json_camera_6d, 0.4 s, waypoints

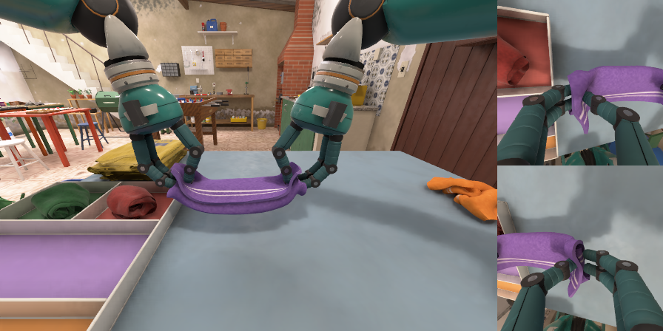R 81 22 311, -26 88 39, 97 24 11, 6, tips 0 -11 143, 12 12 146, -12 12 145. L -116 21 309, 26 88 39, 96 -24 -11, 5, tips 0 11 144, 12 -11 145, -12 -11 145. Base. Head 0 24. Camera 252, 0 -91 -41
{"right": {"position": [0.081, 0.022, 0.311], "rotation": [-0.001, -0.405, 0.914, 0.966, 0.237, 0.106], "gripper": 0.006, "thumb": [0.000, -0.011, 0.143], "index": [0.012, 0.012, 0.146], "middle": [-0.012, 0.012, 0.145]}, "left": {"position": [-0.116, 0.021, 0.309], "rotation": [0.002, -0.402, 0.916, 0.965, -0.240, -0.108], "gripper": 0.005, "thumb": [0.000, 0.011, 0.144], "index": [0.012, -0.011, 0.145], "middle": [-0.012, -0.011, 0.145]}, "base": [0.000, 0.000, 0.000], "head": [-0.001, 0.419]}

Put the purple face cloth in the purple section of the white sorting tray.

{"right": {"position": [0.081, 0.022, 0.311], "rotation": [-0.001, -0.402, 0.916, 0.970, 0.224, 0.100], "gripper": 0.000, "thumb": [0.000, -0.005, 0.141], "index": [0.012, 0.006, 0.144], "middle": [-0.012, 0.006, 0.143]}, "left": {"position": [-0.116, 0.022, 0.308], "rotation": [0.002, -0.402, 0.916, 0.967, -0.234, -0.105], "gripper": 0.001, "thumb": [0.000, 0.004, 0.141], "index": [0.012, -0.006, 0.143], "middle": [-0.012, -0.006, 0.143]}, "base": [-0.018, 0.062, 0.000], "head": [-0.001, 0.419]}
